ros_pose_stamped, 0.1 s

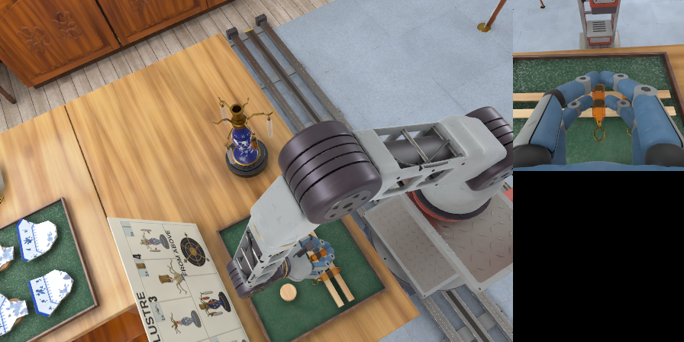R 560 -37 70, -76 3 -64, 4 100 0, 0, tips 18 -4 146, 18 8 146, -18 15 147, -18 -15 147. Base. Camera 755 135 1037, -15 -42 -89, -87 48 -8
pose: {position: {x: 0.5595, y: -0.0372, z: 0.0704}, orientation: {x: -0.017, y: -0.907, z: -0.007, w: 0.422}}
gripper: {position: 0.0000}
thumb: {thumb_x: 0.0182, thumb_y: -0.0044, thumb_z: 0.1464}
index: {index_x: 0.0184, index_y: 0.0082, index_z: 0.1462}
middle: {middle_x: -0.0184, middle_y: 0.0151, middle_z: 0.1466}
ring: {ring_x: -0.0184, ring_y: -0.0153, ring_z: 0.1465}
base: {forward: 0.0000, left: 0.0000, turn_left: 0.000}

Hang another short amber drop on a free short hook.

pose: {position: {x: 0.5618, y: -0.0411, z: 0.0728}, orientation: {x: -0.039, y: -0.905, z: -0.001, w: 0.424}}
thumb: {thumb_x: 0.0182, thumb_y: -0.0012, thumb_z: 0.1451}
index: {index_x: 0.0184, index_y: 0.0036, index_z: 0.1442}
middle: {middle_x: -0.0184, middle_y: 0.0097, middle_z: 0.1448}
ring: {ring_x: -0.0184, ring_y: -0.0102, ring_z: 0.1450}
base: {forward: -0.0001, left: -0.0001, turn_left: 0.000}
